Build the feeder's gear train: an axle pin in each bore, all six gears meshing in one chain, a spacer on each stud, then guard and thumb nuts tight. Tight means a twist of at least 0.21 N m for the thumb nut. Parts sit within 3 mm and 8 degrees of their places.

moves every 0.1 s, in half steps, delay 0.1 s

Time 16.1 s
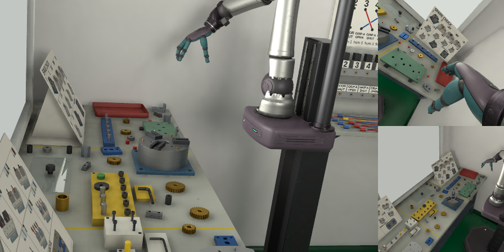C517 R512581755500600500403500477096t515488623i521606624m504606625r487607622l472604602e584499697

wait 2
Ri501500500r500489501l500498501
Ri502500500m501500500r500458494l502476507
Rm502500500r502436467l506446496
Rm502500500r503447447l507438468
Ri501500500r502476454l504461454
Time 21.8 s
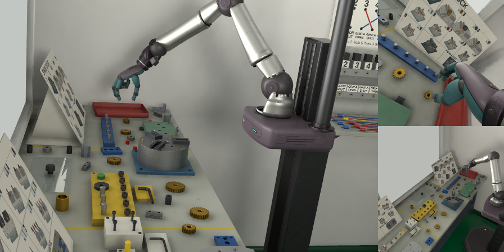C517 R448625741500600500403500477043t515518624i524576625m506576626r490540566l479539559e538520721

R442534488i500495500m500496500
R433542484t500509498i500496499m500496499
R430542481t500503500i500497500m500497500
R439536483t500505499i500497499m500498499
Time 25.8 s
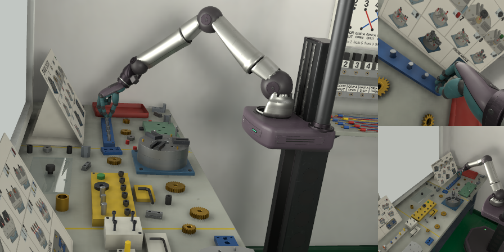C517 R431644737500600500403500477002t516537625i524553626m506557626r490540561l479539555e522537723

Rt500497500i500504500m500504500
Rt500495500i499506500m500505500
Rt499494500i499508499m500506499r500500502l500500502
Rt499497500i500506500m500503499
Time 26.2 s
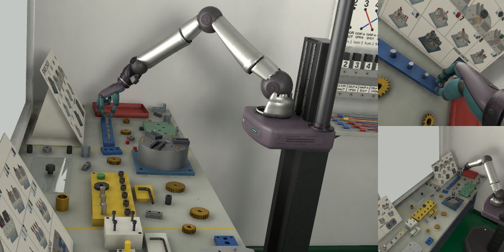C517 R431644737500600500403500477011t516534625i524559626m506561626r490540563l479539556e522537723

Ri500502500m500501499
Rm500499500r500500502l500500502
R500500500m500499500
R497500500
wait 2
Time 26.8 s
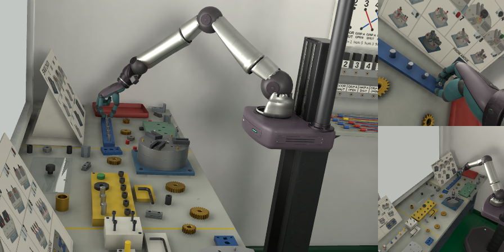C517 R431644737500600500403500477015t515532625i523562626m506562626r490540566l478539559e522538723

hold
hold
Rt500506500i500494500m500495500
hold
Ri500494500m500494500
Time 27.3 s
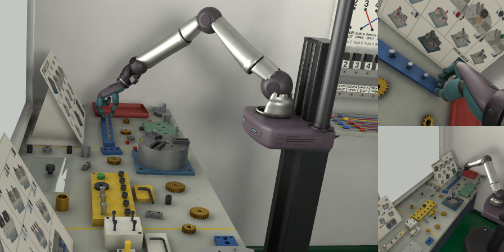C517 R431644737500600500403500477008t515535625i524558626m506559626r490540566l478539559e522538723

Rt500506500i500494500m500494500
Rt500501500i500499500m500497500
Rt501507497i499496498m500498498r500500499
Rt501512495i499495497m500496497r500500497l501500498
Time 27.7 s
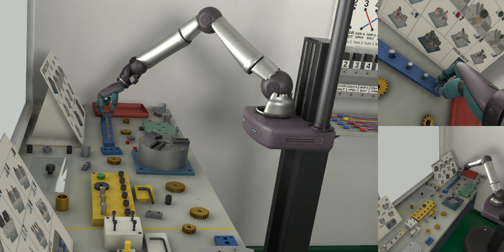C517 R431644737500600500403500477005t515536626i524556626m506556626r490540566l478539559e522538723

hold
Rr500500497l501501497
Rt501510497i498494498r500500497l501500497
Rm499495497
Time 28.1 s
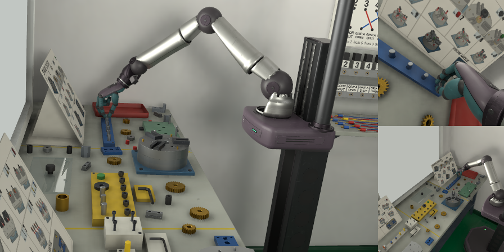C517 R431644737500600500403500477003t515538624i524556625m507557625r491540563l479539557e522538723

Rr500500497l500500498
Rr500500497l500500498
Rt501511496m500495498l500500498
Rr499501498l500501498
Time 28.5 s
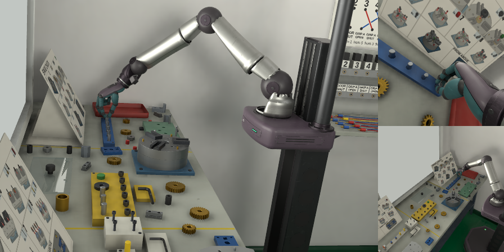C517 R431644737500600500403500477003t515538624i523556625m506556625r491540559l479539554e522538723

R503492500t501512496r499501498l500501498
R503488500i499493497
R503478500m500494497r500501499l500501499
R501474498l500501499
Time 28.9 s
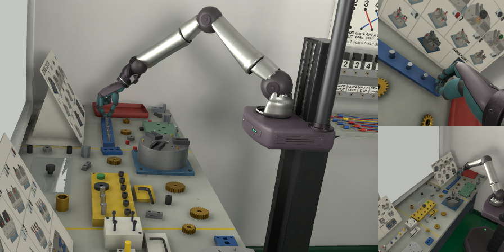C517 R431643737500600500403500477002t515538624i524555625m506557625r490541557l479540552e522537723

R500468500
R501468498t502513496i498494498r500502499l500501499
R503472500m499493497
R503478500
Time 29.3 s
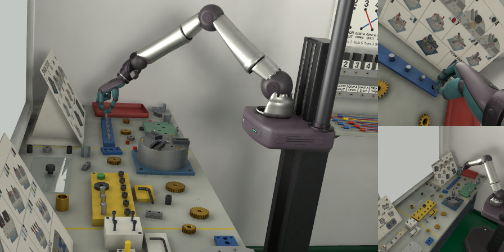C517 R430639737500600500403500477002t515538624i524555625m507557625r490542556l478542551e523535722

R503484500i498493498
hold
hold
hold
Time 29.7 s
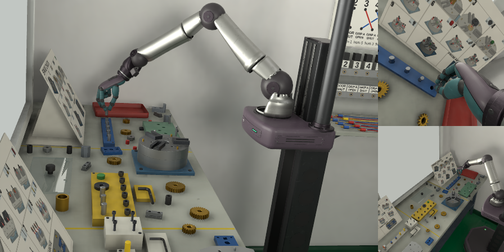C517 R431637737500600500403500477002t515539624i523556626m506556625r490543556l478542551e524534721

hold
R511490493
R520480485
R536464475e526460478
R548452467
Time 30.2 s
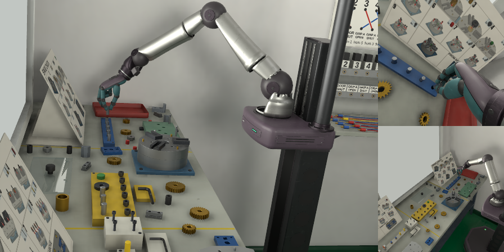C517 R432635736500600500403500477002t515539624i523556626m506556625r490543556l478542551e525533721

R564452454
R577460444
R588474438
R593486434
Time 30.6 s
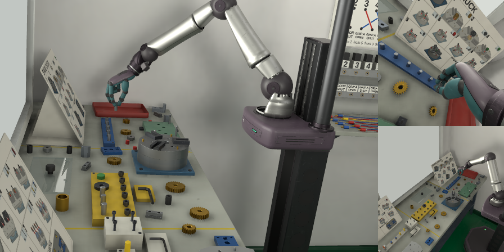C517 R442628729500600500403500477002t515539624i523556626m506556625r490543556l478542551e533523716

R596496434
R597498433t500513495i499492497
R597500433
R597498433
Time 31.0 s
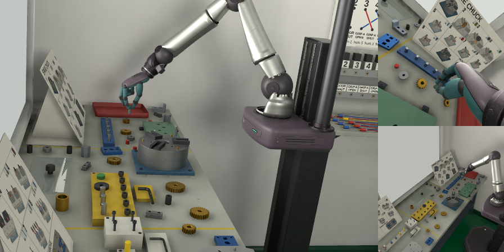C517 R459627717499600500403500478002t515539624i524555625m506556625r490543556l478542551e546513714

R599500431
R600500429
R600502429
R600504432
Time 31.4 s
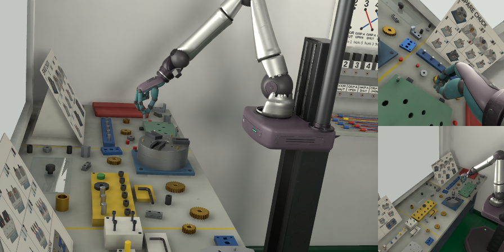C517 R473627707500600500403500478001t515539624i524555625m506556625r490543556l478542551e554509714

R598512435
R594516440
R586520446
R574522452
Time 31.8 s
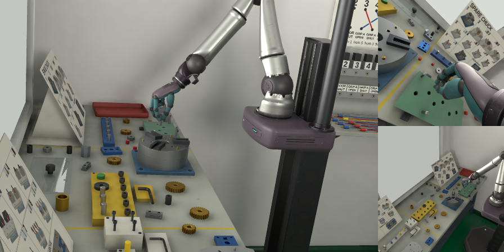C517 R489630695500600500403500478001t515539624i524555625m506556625r490543556l478542551e565508724

R553528464
R532534477
R515528489
hold
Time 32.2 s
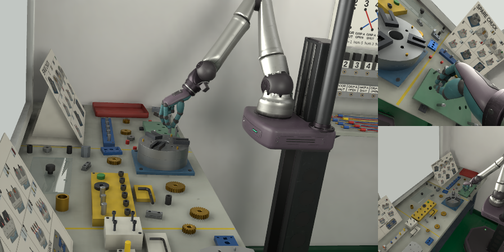C517 R496635690500600500403500477001t515539624i524555625m506556625r490543556l478542551e564515736

hold
hold
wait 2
R500502500
R500506500
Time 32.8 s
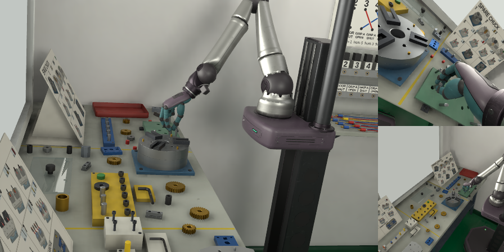C517 R496636690500600500403500477001t515539624i524555625m506556625r490543556l478542551e563516738

R500512500t501512496
R500514500
R500516500
R500516500
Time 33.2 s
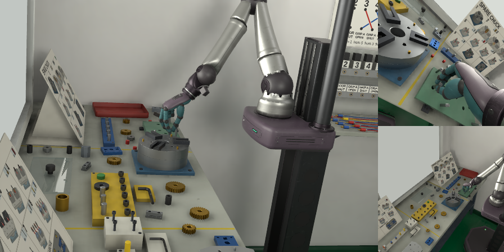C517 R496637690500600500403500477001t515539624i524554625m506556625r490543556l478542551e561519741

R502516501
R502514501
R503514500
R503512500
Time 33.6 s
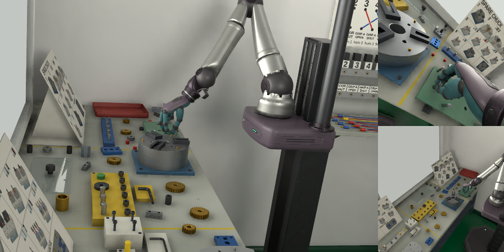C517 R496640690500600500403500477001t515539624i524554625m506556625r490543556l478542551e559522744

hold
R501504498
hold
hold
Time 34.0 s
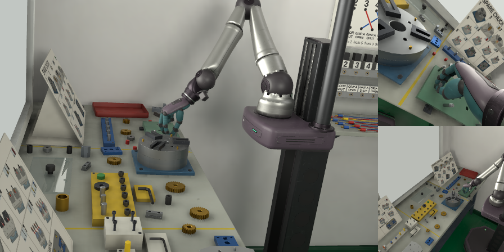C517 R496642690500600500403500477001t515539624i524554625m506556625r490543556l478542551e558523745

Rt502512496i497492497
hold
R503500500t503519492i497489495m500490495
R503502500t503525489i497486494m499487493
